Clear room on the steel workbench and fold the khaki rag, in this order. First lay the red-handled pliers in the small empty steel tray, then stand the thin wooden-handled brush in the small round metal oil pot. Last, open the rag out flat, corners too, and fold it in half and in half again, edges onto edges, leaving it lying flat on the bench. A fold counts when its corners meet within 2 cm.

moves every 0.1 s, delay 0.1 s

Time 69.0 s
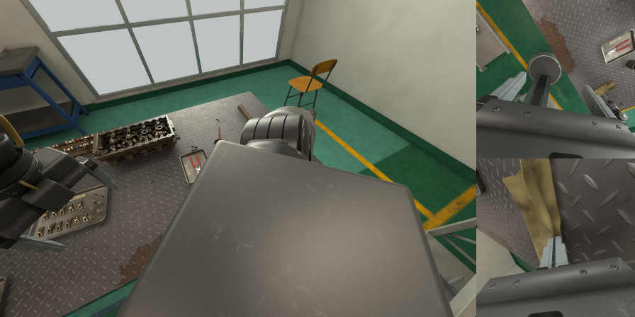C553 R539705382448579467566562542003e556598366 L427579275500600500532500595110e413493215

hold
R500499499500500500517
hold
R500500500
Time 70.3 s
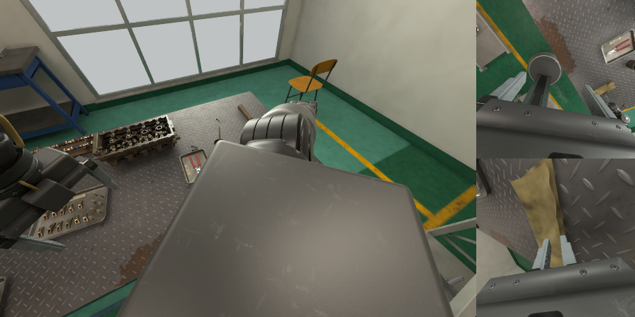C553 R540701383448579467567561542020e556593369 L427579275500600500532500595110e413493215

R494482511498519491504
R490489511497524488500
R488491511497525488503
R484493511498525488500
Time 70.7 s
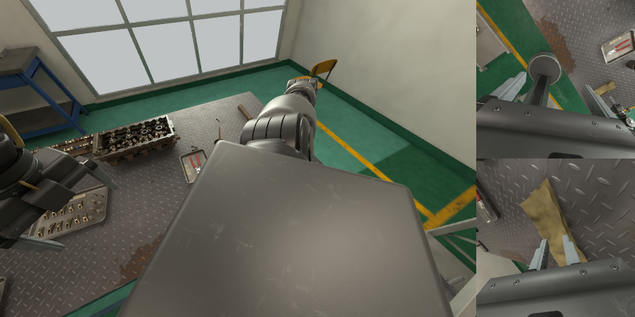C553 R538692389452585479583552520031e553577377 L427579275500600500532500595110e413493215

R483495510498525488504
R480496511498525487500
R480497511497524487500
R481498511497524487500
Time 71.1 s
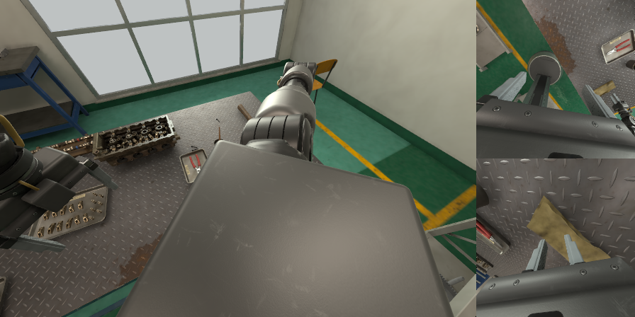C553 R531691393462592491592537488035e548566382 L427579275500600500532500595110e413493215

R484500509498525488500
R485501508498525488500
R486501508498525487500
R486501509498525487500
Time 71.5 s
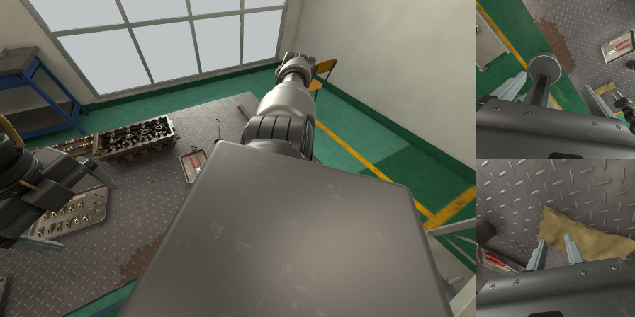C553 R524691397476597499587521456035e545561384 L427579275500600500532500595110e413493215

R486501508498525487500
R486502507497524488500
R487502507498522489500
R490503505498517491500
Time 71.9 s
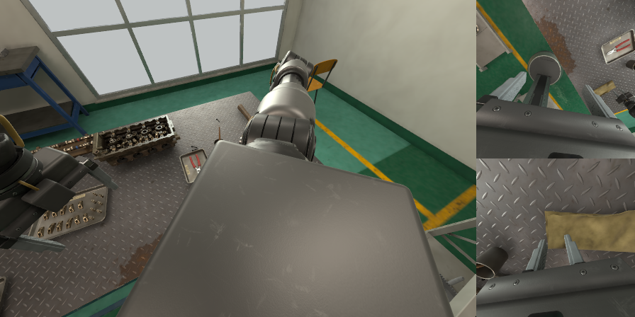C553 R519691400492600501570506429035e543562384 L427579275500600500532500595110e413493215

R492502503499512493500
R496501501499506496500
hold
hold
